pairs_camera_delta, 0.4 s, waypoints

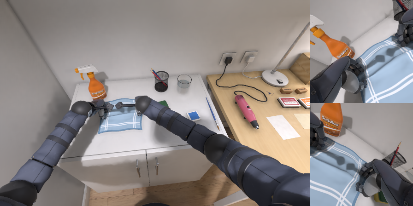R -85 45 830, -10 61 78, -11 -79 61, 26, tips 15 29 122, 21 68 124, 4 72 124, -12 69 122, -27 71 109. L -261 60 817, 8 60 79, 11 79 -61, 26, tips 15 -29 123, 21 -69 125, 4 -72 124, -13 -68 122, -28 -71 109. Camera 1444, 0 -63 -77

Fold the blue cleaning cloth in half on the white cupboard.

R: position x=+2 y=+8 z=+1 rotation rx=-0.2 ry=+0.2 rz=+0.0 grip=-20 thumb thumb_x=+1 thumb_y=+13 thumb_z=-2 index index_x=+0 index_y=-8 index_z=-1 middle middle_x=+0 middle_y=-7 middle_z=+0 ring ring_x=+0 ring_y=-5 ring_z=+0 little little_x=+0 little_y=-5 little_z=+0 | L: position x=+0 y=+6 z=+0 rotation rx=-0.1 ry=+0.0 rz=+0.0 grip=-23 thumb thumb_x=+1 thumb_y=-15 thumb_z=-3 index index_x=+0 index_y=+9 index_z=-2 middle middle_x=+0 middle_y=+7 middle_z=+0 ring ring_x=+0 ring_y=+5 ring_z=+0 little little_x=+0 little_y=+5 little_z=+0
